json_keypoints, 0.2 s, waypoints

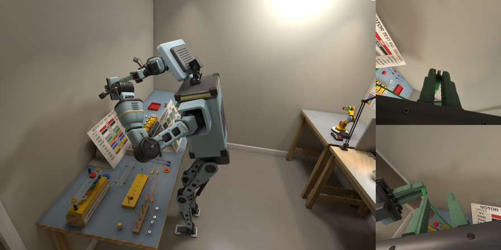R 471 168 593, 70 66 -29, 59 -75 -29, 30. L 507 266 577, 75 -59 -29, 24 -18 96, 11. Base. Camera -75 1257 995, 11 -86 -49, -98 -17 8
{"right": {"points": [387.5, 88.7, 627.0, 456.4, 186.4, 599.8, 486.0, 148.7, 585.5]}, "left": {"points": [416.5, 336.9, 612.7, 510.7, 263.7, 592.2, 503.4, 269.2, 562.6]}, "base": [0.0, 0.0, 0.000]}

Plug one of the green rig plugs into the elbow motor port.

{"right": {"points": [389.8, 97.3, 629.0, 458.0, 196.6, 606.1, 489.2, 159.7, 593.2]}, "left": {"points": [434.4, 322.1, 618.8, 521.5, 241.5, 598.3, 518.0, 245.2, 578.9]}, "base": [-0.1, 0.1, 0.000]}
